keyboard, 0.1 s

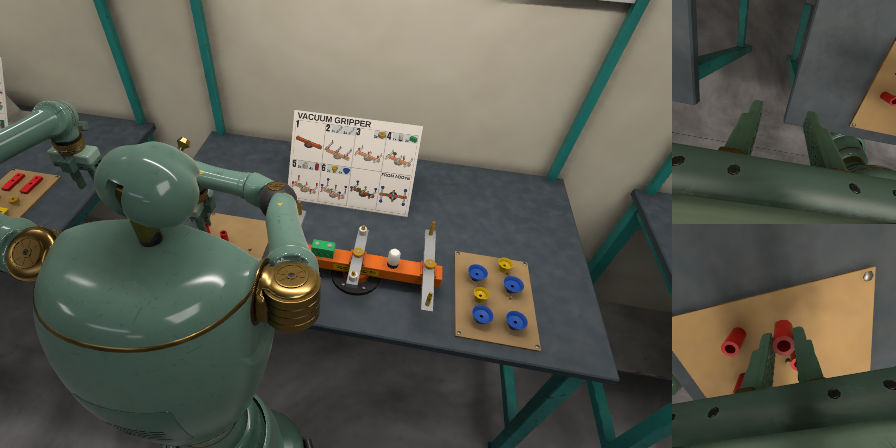R -369 945 886, 0 100 0, 19 0 98, 21. L -641 777 873, 0 100 0, 98 0 -18, 45. Base. Camera 1019, 2 72 69, 100 -3 0

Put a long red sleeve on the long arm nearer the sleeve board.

R> d16 r15 w2 x11
